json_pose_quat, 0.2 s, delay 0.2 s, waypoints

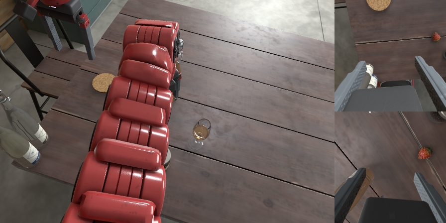R 699 -235 157, 12 -8 -99, -76 64 -14, 80. L 666 2 309, 0 0 -100, 0 -100 0, 80. Camera 311 -308 713, 54 8 -84, 28 -96 9
{"right": {"position": [0.699, -0.235, 0.157], "rotation": [0.037, -0.422, 0.904, -0.061], "gripper": 0.080}, "left": {"position": [0.666, 0.002, 0.309], "rotation": [0.001, -1.000, 0.000, 0.001], "gripper": 0.080}}

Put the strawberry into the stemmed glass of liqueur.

{"right": {"position": [0.679, -0.220, 0.142], "rotation": [0.051, -0.310, 0.948, -0.046]}, "left": {"position": [0.667, 0.002, 0.309], "rotation": [0.000, -1.000, 0.000, 0.001]}}
